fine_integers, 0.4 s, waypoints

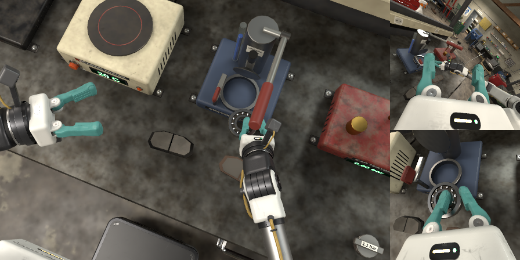R 579 -180 112, 78 28 -56, 34 -94 0, 16. L 413 84 418, 60 -80 -7, -71 -57 40, 72. Camera 305 -136 1009, 22 9 -97, 37 -93 0
57887,-18020,11184,-26013,-4508,-13812,1639,41251,8433,41796,17733,-4635,13383,7200

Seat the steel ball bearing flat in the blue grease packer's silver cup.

62322,-15892,10553,-26075,-4424,-13483,0,41285,8428,41787,17722,-4637,13393,7200
